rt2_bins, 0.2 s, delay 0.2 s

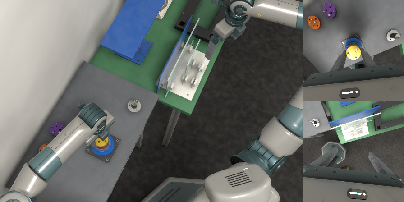R 456 -416 301, 0 0 -100, 0 -100 0, 128. L 514 122 110, 0 0 -100, 10 -99 0, 57. Base. Camera 173 246 1373, 25 -28 -93, -65 -75 5

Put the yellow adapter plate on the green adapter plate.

0 128 128 128 128 128 128 0 128 128 128 128 128 128 96 128 128 128
